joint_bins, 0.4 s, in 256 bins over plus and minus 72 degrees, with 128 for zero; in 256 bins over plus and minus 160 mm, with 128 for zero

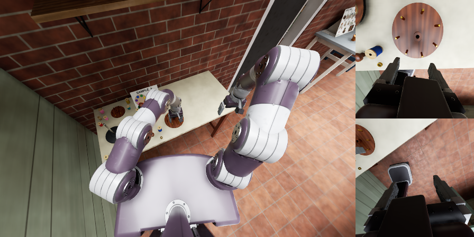R joints 25 16 24 105 0 36 -25, 385 -341 1132, 0 0 -100, 0 -100 0, 94. L joints -28 70 16 61 0 33 35, 494 -39 901, 0 0 -100, 13 -99 0, 76. Torso joints 880. Base. Camera 10 -8 1740, 51 -5 -86, -10 -100 0

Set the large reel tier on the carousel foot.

128 128 128 128 128 128 128 255 129 135 128 123 128 127 128 205 128 128 128 128
